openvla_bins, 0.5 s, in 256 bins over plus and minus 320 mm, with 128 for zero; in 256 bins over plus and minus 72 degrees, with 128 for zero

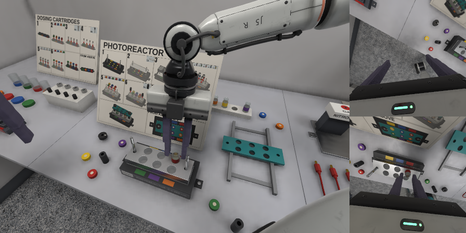R 3 89 417, -4 86 51, 97 15 -17, 31. L -383 54 331, 0 73 68, 96 -19 20, 128. Base. Head -25 43. Camera 450, 0 -74 -68

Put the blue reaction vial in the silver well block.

159 98 127 125 142 142 63 128 128 128 128 128 128 255 128 128 128 128 128
